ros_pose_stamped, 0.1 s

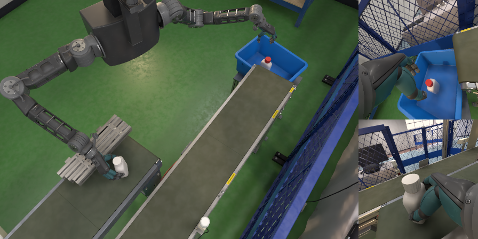R 501 -367 369, 26 65 -71, 93 -37 0, 68, tips 15 5 124, 21 88 125, 4 88 125, -13 84 121. L 288 773 327, 0 -2 -100, -63 -78 1, 58, tips 15 -10 124, 21 -83 125, 4 -83 125, -12 -84 122. Base. Camera 1044 -372 1639, -41 26 -88, 57 82 -2
right_pose: {position: {x: 0.5012, y: -0.3674, z: 0.3686}, orientation: {x: -0.765, y: -0.520, z: -0.314, w: 0.213}}
right_gripper: {position: 0.0682}
right_thumb: {thumb_x: 0.0153, thumb_y: 0.0048, thumb_z: 0.1244}
right_index: {index_x: 0.0211, index_y: 0.0880, index_z: 0.1253}
right_middle: {middle_x: 0.0043, middle_y: 0.0881, middle_z: 0.1254}
right_ring: {ring_x: -0.0125, ring_y: 0.0841, ring_z: 0.1212}
left_pose: {position: {x: 0.2883, y: 0.7725, z: 0.3272}, orientation: {x: 0.942, y: -0.335, z: 0.002, w: 0.007}}
left_gripper: {position: 0.0581}
left_thumb: {thumb_x: 0.0151, thumb_y: -0.0102, thumb_z: 0.1241}
left_index: {index_x: 0.0208, index_y: -0.0833, index_z: 0.1252}
left_middle: {middle_x: 0.0037, middle_y: -0.0832, middle_z: 0.1251}
left_ring: {ring_x: -0.0125, ring_y: -0.0836, ring_z: 0.1218}
base: {forward: 0.0000, left: 0.0000, turn_left: 0.000}

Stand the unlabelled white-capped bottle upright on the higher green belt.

right_pose: {position: {x: 0.5015, y: -0.3675, z: 0.3685}, orientation: {x: -0.765, y: -0.520, z: -0.314, w: 0.214}}
right_gripper: {position: 0.0678}
right_thumb: {thumb_x: 0.0153, thumb_y: 0.0027, thumb_z: 0.1244}
right_index: {index_x: 0.0210, index_y: 0.0900, index_z: 0.1253}
right_middle: {middle_x: 0.0043, middle_y: 0.0902, middle_z: 0.1253}
right_ring: {ring_x: -0.0125, ring_y: 0.0861, ring_z: 0.1212}
left_pose: {position: {x: 0.2881, y: 0.7723, z: 0.3272}, orientation: {x: 0.942, y: -0.335, z: 0.002, w: 0.007}}
left_thumb: {thumb_x: 0.0151, thumb_y: -0.0097, thumb_z: 0.1242}
left_index: {index_x: 0.0204, index_y: -0.0836, index_z: 0.1255}
left_middle: {middle_x: 0.0037, middle_y: -0.0831, middle_z: 0.1251}
left_ring: {ring_x: -0.0124, ring_y: -0.0841, ring_z: 0.1217}
